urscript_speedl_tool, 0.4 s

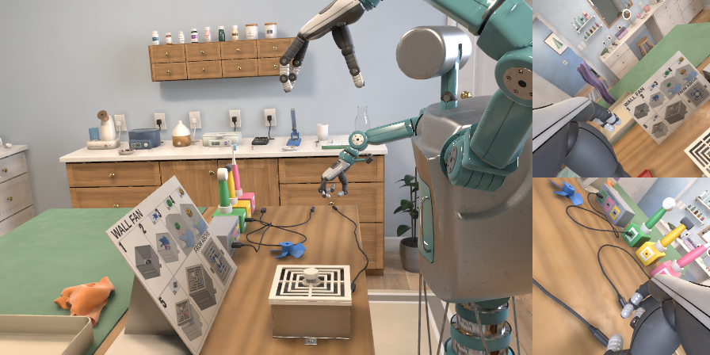R 212 539 1772, 0 100 0, -97 0 -24, 15, tips 17 26 106, 17 68 108, 6 44 74. L 93 64 884, 0 100 0, 99 0 -14, 96, tips 15 12 123, 21 -106 124, 4 -106 125. Base. Camera 580, -1 25 97, 100 5 0

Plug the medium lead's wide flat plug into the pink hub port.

speedl(in_tool([0.114, 0.037, -0.009, -0.01, -0.02, -0.12]), a=5) # right
rq_move(204) # right
set_thumb([0.000, -0.008, 0.003]) # right
set_index([-0.003, 0.008, 0.000]) # right
set_middle([0.000, 0.000, 0.000]) # right
speedl(in_tool([0.000, 0.000, 0.000, 0.00, 0.00, 0.00]), a=5) # left
rq_move(0) # left
set_thumb([0.000, 0.000, 0.000]) # left
set_index([0.000, 0.000, 0.000]) # left
set_middle([0.000, 0.000, 0.000]) # left
set_base([0.000, 0.000, 0.000])
